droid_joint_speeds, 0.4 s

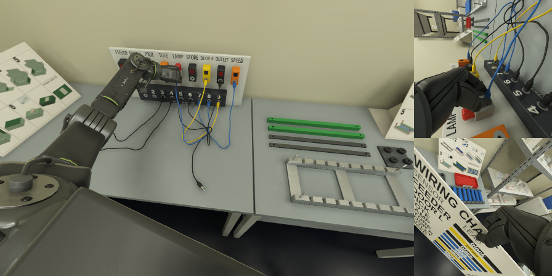R joints 43 112 -44 65 108 -72 -7, 288 -726 1273, -16 11 -98, 83 -52 -19, 0, tips 12 33 104, 17 43 105, 4 43 104, -11 41 102, -23 41 91. L joints 46 40 -24 49 -89 54 60, 682 406 1029, 70 16 -70, -23 97 0, 3, tips 12 -28 104, 17 -49 106, 6 -38 53, -9 -36 47, -18 -35 43. Torso joints 872. Base. Head 23 54. Camera 121 27 1532, 53 23 -82, 39 -92 0

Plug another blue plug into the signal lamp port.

[-0.01, 0.00, 0.01, 0.00, -0.01, 0.00, 0.01, 1.00, 0.000, 0.000, 0.000, 0.000, 0.000, 0.000, 0.000, 0.000, 0.000, 0.000, 0.000, 0.000, 0.000, 0.000, 0.000, 0.03, -0.06, 0.08, -0.08, -0.07, 0.04, -0.04, 0.91, 0.000, 0.012, -0.001, -0.001, -0.013, 0.001, 0.000, 0.000, 0.000, 0.000, 0.000, 0.000, 0.000, 0.000, 0.000, 0.000, 0.000, 0.000, 0.000, 0.00, 0.00]
